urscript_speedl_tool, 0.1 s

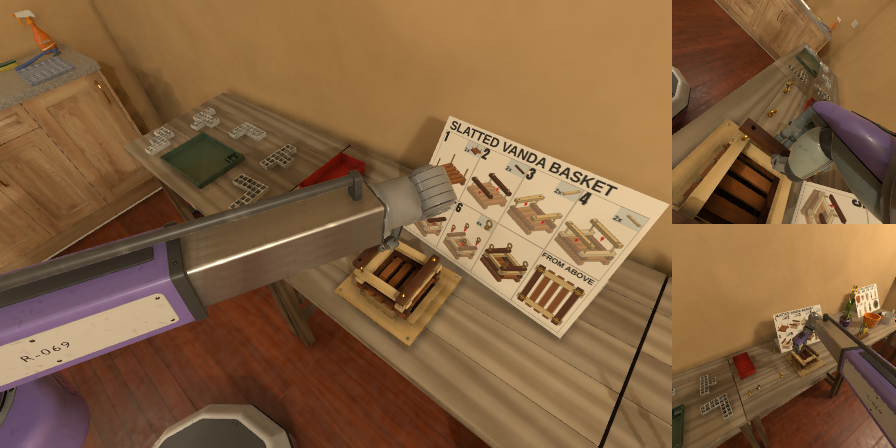R 4 576 468, 1 100 3, -75 -1 67, 15, tips 15 32 122, 24 63 123, 6 62 124, -8 30 74, -18 31 66. Base. Camera 1485, -10 73 68, 99 14 0

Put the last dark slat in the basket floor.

speedl(in_tool([-0.013, 0.007, 0.050, 0.00, 0.00, -0.05]), a=5)
rq_move(254)
set_thumb([0.000, 0.000, 0.000])
set_index([0.000, 0.000, 0.000])
set_middle([0.000, 0.000, 0.000])
set_ring([0.000, 0.000, 0.000])
set_little([0.000, 0.000, 0.000])
set_base([0.000, 0.000, 0.00])
